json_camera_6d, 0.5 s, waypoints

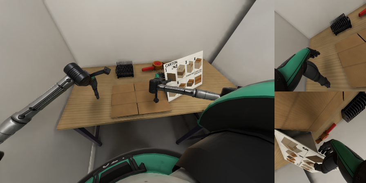R 220 -88 680, 89 -24 38, -43 -25 86, 43, tips 15 17 124, 21 75 126, 4 75 125, -12 75 122, -28 78 109. L -239 -11 542, -1 65 76, 39 70 -60, 96, tips 15 12 123, 21 -106 124, 4 -106 125, -13 -107 122, -28 -104 102. Base. Camera 1426, 1 -65 -76
{"right": {"position": [0.220, -0.088, 0.680], "rotation": [0.116, 0.937, 0.331, -0.435, -0.252, 0.865], "gripper": 0.043, "thumb": [0.015, 0.017, 0.124], "index": [0.021, 0.075, 0.126], "middle": [0.004, 0.075, 0.125], "ring": [-0.012, 0.075, 0.122], "little": [-0.028, 0.078, 0.109]}, "left": {"position": [-0.239, -0.011, 0.542], "rotation": [0.921, -0.290, 0.259, 0.388, 0.702, -0.597], "gripper": 0.096, "thumb": [0.015, 0.012, 0.123], "index": [0.021, -0.106, 0.124], "middle": [0.004, -0.106, 0.125], "ring": [-0.013, -0.107, 0.122], "little": [-0.028, -0.104, 0.102]}, "base": [0.000, 0.000, 0.000]}

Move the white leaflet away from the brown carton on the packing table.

{"right": {"position": [0.227, -0.091, 0.683], "rotation": [0.114, 0.937, 0.331, -0.436, -0.252, 0.864], "gripper": 0.031, "thumb": [0.015, 0.025, 0.124], "index": [0.021, 0.068, 0.125], "middle": [0.004, 0.068, 0.125], "ring": [-0.012, 0.070, 0.122], "little": [-0.028, 0.072, 0.109]}, "left": {"position": [-0.239, -0.012, 0.542], "rotation": [0.921, -0.290, 0.259, 0.388, 0.702, -0.597], "gripper": 0.096, "thumb": [0.015, 0.012, 0.123], "index": [0.021, -0.106, 0.124], "middle": [0.004, -0.106, 0.125], "ring": [-0.013, -0.107, 0.122], "little": [-0.028, -0.104, 0.102]}, "base": [0.000, 0.000, 0.000]}
